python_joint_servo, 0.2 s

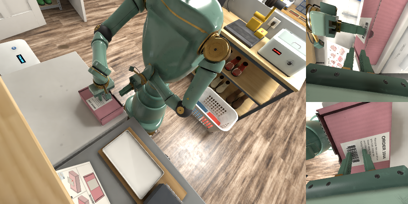R joints 61 6 -63 78 96 -127 15, 481 -12 82, 0 0 -100, 100 0 0, 28. L joints 37 20 -95 115 -7 -120 40, 394 32 99, 98 0 -20, -20 0 -98, 16. Torso joints 386. Base. Camera 672 372 785, -47 -24 -85, -72 66 22
right.servo_j([1.058, 0.100, -1.101, 1.360, 1.676, -2.214, 0.253])
right.gripper.move(0.028)
left.servo_j([0.642, 0.342, -1.661, 2.002, -0.131, -2.097, 0.706])
left.gripper.move(0.016)
torso.move(0.386)
base.move(0.000, 0.000, 0.000)

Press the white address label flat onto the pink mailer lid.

right.servo_j([1.045, 0.098, -1.100, 1.347, 1.651, -2.195, 0.230])
left.servo_j([0.643, 0.342, -1.660, 2.000, -0.130, -2.095, 0.707])
